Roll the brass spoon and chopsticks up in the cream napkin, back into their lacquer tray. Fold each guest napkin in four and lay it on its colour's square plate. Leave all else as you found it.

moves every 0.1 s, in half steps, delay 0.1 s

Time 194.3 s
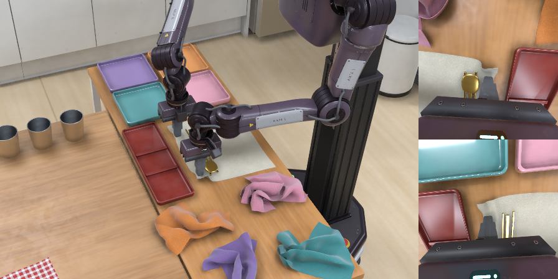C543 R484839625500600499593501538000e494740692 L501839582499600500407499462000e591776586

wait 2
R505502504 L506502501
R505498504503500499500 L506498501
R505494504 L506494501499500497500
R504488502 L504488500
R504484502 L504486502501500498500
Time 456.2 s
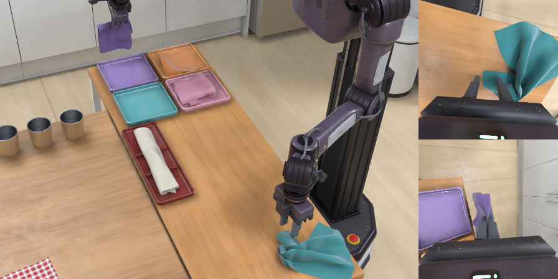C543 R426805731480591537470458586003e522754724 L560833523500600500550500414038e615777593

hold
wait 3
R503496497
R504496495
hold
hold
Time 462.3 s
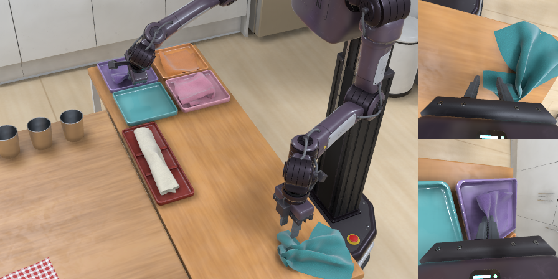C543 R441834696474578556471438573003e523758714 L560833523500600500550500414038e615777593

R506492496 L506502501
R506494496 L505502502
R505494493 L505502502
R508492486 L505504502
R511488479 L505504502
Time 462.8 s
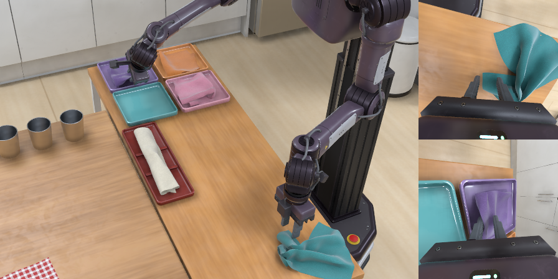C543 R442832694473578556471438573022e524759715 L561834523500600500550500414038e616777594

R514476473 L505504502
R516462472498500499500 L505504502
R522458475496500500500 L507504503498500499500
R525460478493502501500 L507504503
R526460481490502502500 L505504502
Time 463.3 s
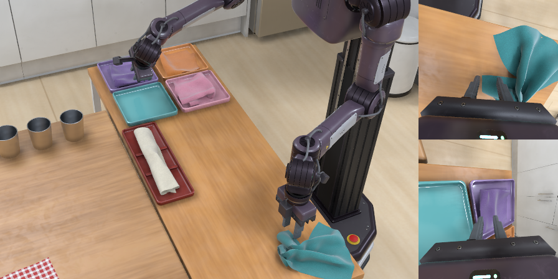C543 R447824687473580554471440575022e526761714 L563835524500600500550500414038e616777595

R528460482489502504500 L503504503
R530460482489502506500 L504504502
R530462482489500506500e531514514 L504504502
R530462482490500507500 L502504501
R529462484490502507500 L502504501
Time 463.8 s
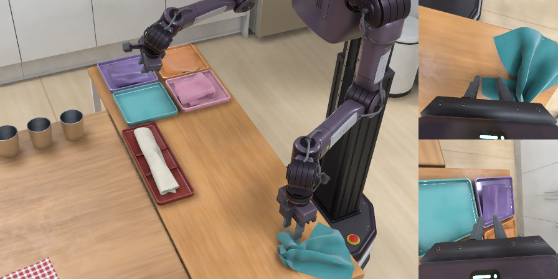C543 R454814681469584545474447581022e535766717 L563837524500600500550500414038e616777596

R523470488491502505500
R517480492495502502500 L503502499
R508488497
hold
hold
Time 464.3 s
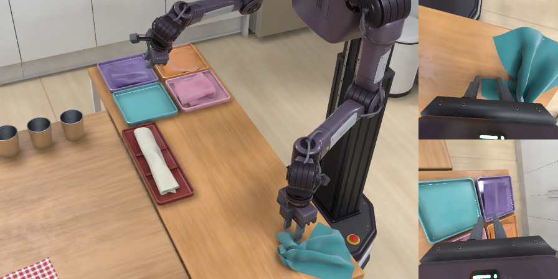C543 R458808679467585541477451584022e541768718 L563838524500600500550500414038e616777596

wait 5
L503500499
hold
hold
hold
L499500502
L496506500
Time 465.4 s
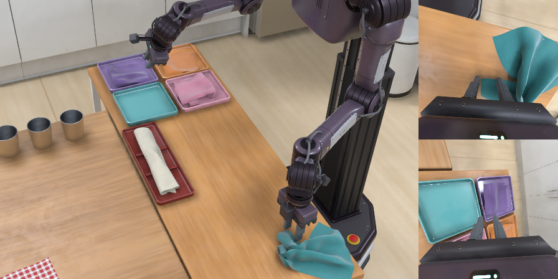C543 R458808679468585541477451584022e540768718 L563838524500600500550500414038e616777596

L496508500
L497506501
L500504500500500500495
L503506499
hold
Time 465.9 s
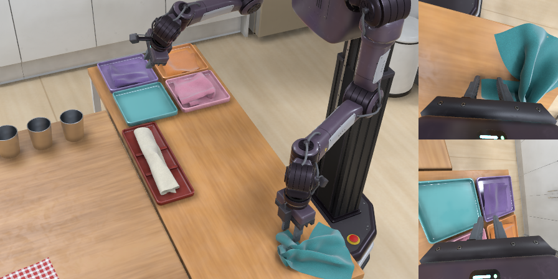C543 R458808679468585541477451584022e540768718 L562839524500600500550499414038e615777595

L503504499502500501506
R503498499
hold
hold
hold
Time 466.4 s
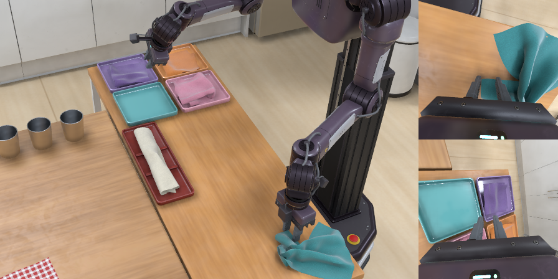C543 R458808679468585541477451584022e541768718 L563839524500600500550500414033e615777595

L502506501500500500494
L503504499
L504504500
hold
hold
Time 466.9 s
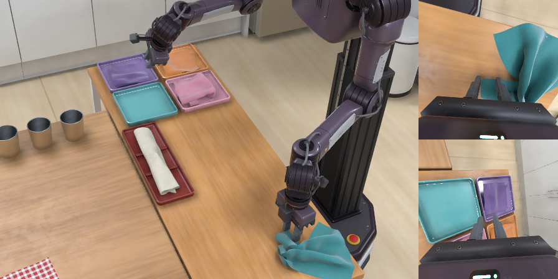C543 R458808679468585541477451584022e541768718 L563839523500600499550499414029e615777595

hold
L502506501503500499496
hold
L502504501
hold
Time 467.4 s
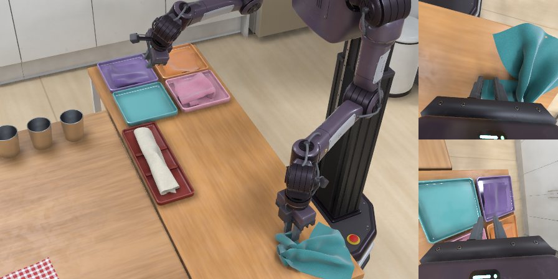C543 R458808679468585541477451584022e541768718 L563839523501600500551499414024e615777595

L502504501500500500495
hold
L504504502
L504506502502500501500
L504504502502500501495
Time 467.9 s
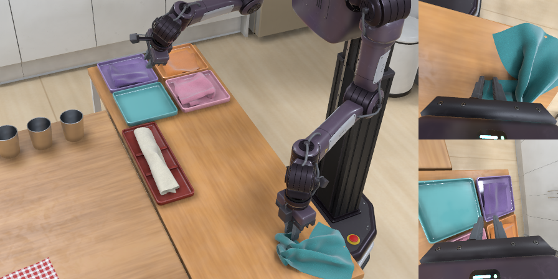C543 R458808679468585541477451584022e541768718 L563839523501600499551499414019e615777595

L504504500
hold
L502506501
L502506501500500500496
L504504500
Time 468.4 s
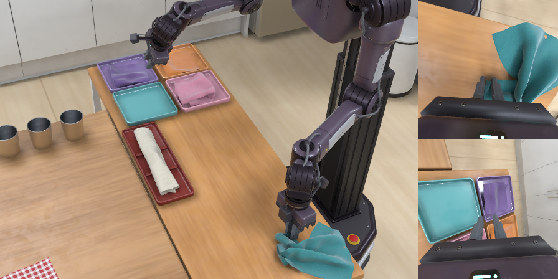C543 R458808679468585541477451584022e541768718 L563839523500600499551499414009e615777595

hold
L504506502503500499500
L504506502503500499495
L504504500
hold
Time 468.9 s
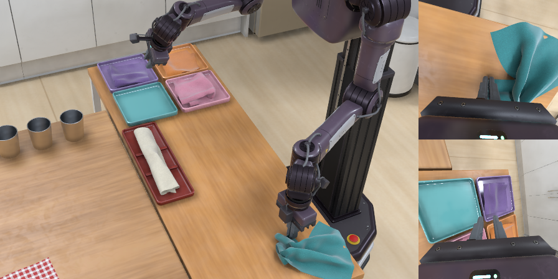C543 R458808679468585541477451584022e541768718 L563839523500600500551499414002e615777595

hold
L504506502
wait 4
L504504500
hold
hold
L502506501
hold
hold
hold
L504504502
hold
hold
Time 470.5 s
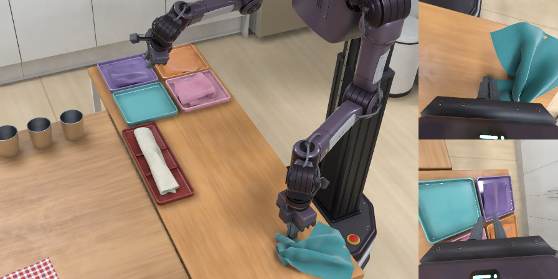C543 R458808679468585541477451584022e541768718 L563839523500600500551500414002e615777595

L504506502
hold
hold
L502504501
hold
hold
L504506502
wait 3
L502504501
hold
hold
L504506502
hold
hold
L502504501
hold
hold
L504506502
hold
hold
L502504501
hold
hold
L504506502
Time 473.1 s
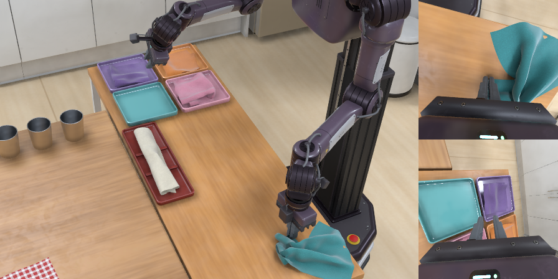C543 R458808679468585541477451584022e541768718 L563839523500600500551500414002e614777595

hold
hold
L502504501
hold
hold
L504506502
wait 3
L501490503496506500500
L498472505489510500500
L492450509483514499500
L488438517481518498500
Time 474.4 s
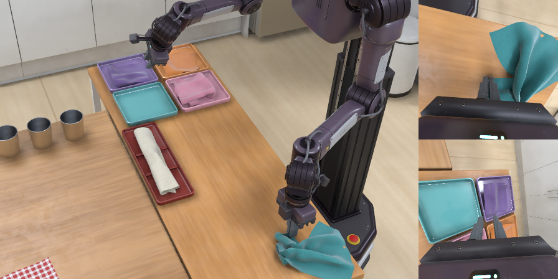C543 R458808679468585541477451584022e541768718 L563838523500600497548497412002e618777595

L486446518486524498500
L484458517489528500500
L480462515490530498500
L479460517490530498500
L480460520490530498500
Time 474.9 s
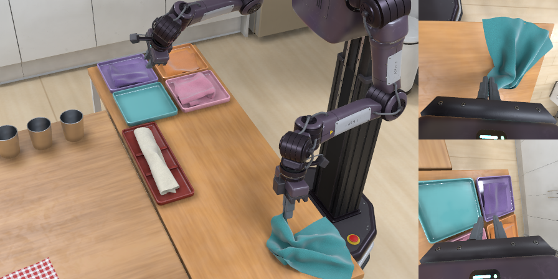C543 R458808679468585541477451584022e541768718 L559824527499599483529484406002e630775590

L481460522490530498500
L480460522490530498500
L477460523490530498500
L476458525488530497500
L475454526487530499500
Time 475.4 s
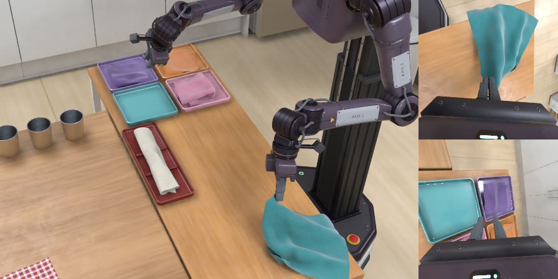C543 R458808679468585541477451584022e541768718 L552812533495596473497473404002e637773581

L474452530489528500500
L472452534490528498500
L472452534488530497500
L474450534487530499500
L474450534487528499500
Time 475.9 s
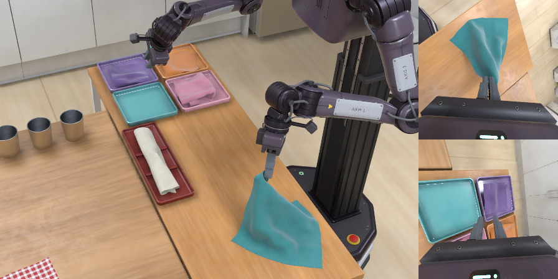C543 R458808679468585541477451584022e541768718 L544799541489593464470462412002e638769568

L471452535490528498500
L471454535490530498500
L471454537487530499500
L468454538489528500500e460494472
L463454540490526502500e453500482
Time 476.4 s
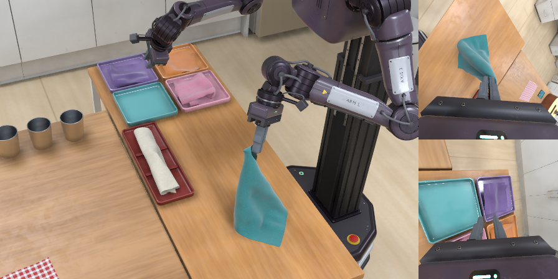C543 R458808679468585541477451584022e541768718 L536786551479588458447453429002e632766559

L461454544490526502500e452504490
L460456546492526503500e450504495
L462456547492526503500e449504497
L464458548492526503500e449506502
L465462550492524503500e447504505
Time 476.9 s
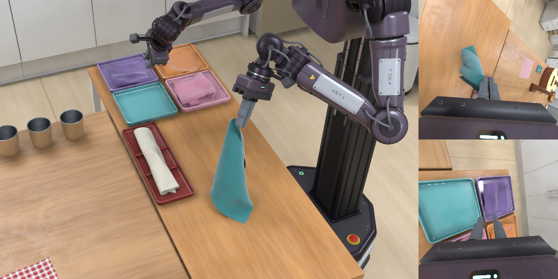C543 R458808679468585541477451584022e541768718 L525774563467584457433447449002e619766555

L463464554492522503500e444504508
L461468555494518504500
L461474555496514505500
L460478557498514505500
L462482557499512506500
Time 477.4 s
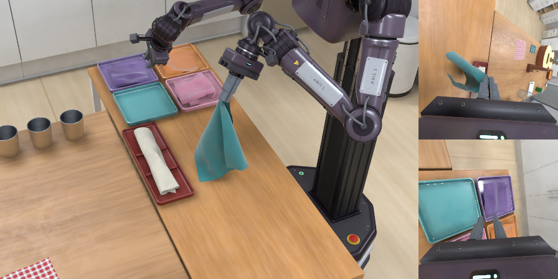C543 R458808679468585541477451584022e541768718 L515766576457580458427442465002e603766557

L471486546498510504500
L480490531499506502500
L491494516
L500496504501502503500
L503498499
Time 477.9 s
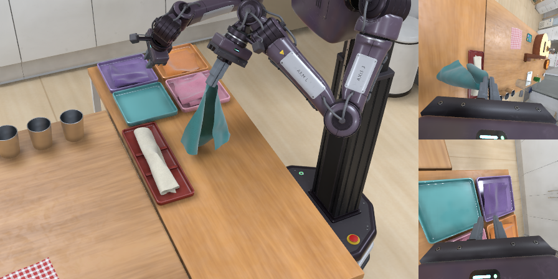C543 R458808679468585541477451584022e541768718 L506762588451578461426439472002e593766560

hold
hold
R502500501499500502500
R501500498497500503500
R502504495494504504500
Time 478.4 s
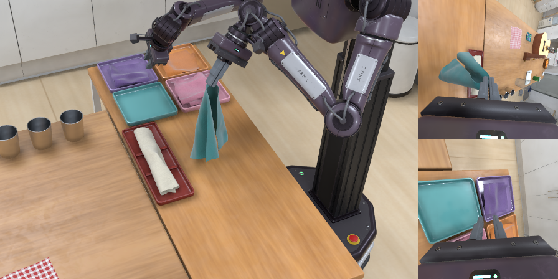C543 R458808679467585541477451584022e541768718 L506762588450578461426439472002e593766560

R505508489488508508500
R505514483482512512500
R505516478476516516500
R508520473470520518500
R507522468465524520500
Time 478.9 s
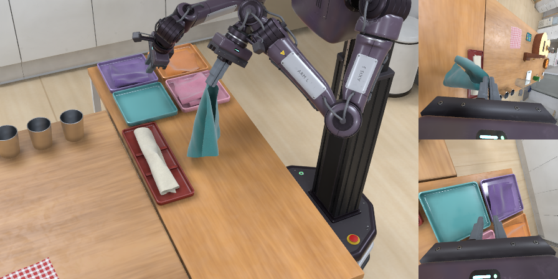C543 R459811675463587532489462592022e543768720 L506762588450578461426439472002e593766560

R510522463459528519500
R514520458453532519500e522502514
R518518453448534519500e522498520
R522516451443536515500e525498524
R527514448439538510500e529496524
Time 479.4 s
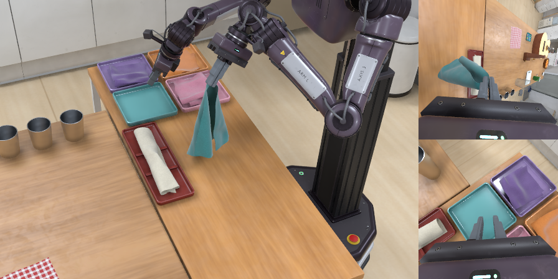C543 R462817665453588508520502598022e550769725 L506762588450578461426439472002e593766560

R531508448435538509500e532494527
R540504450433540503500e535492530
R548500451432540496500e533490530
R551496453432538492500e533488530
R557492455431536487500e532486531
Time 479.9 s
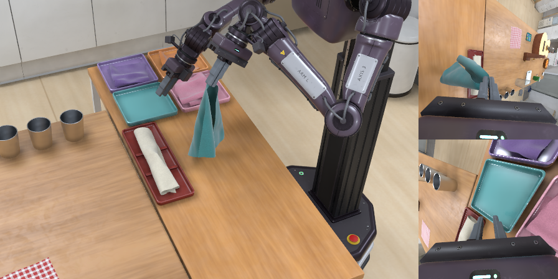C543 R471820651445580474552556564022e559767733 L506762588450578461426439472002e593766560

R564488458432534481500e529482533
R567484462433530477500e528480532
R568480464435528474500e526480531
R569476467437526470500e522478529
R567472471439522469500e521478527
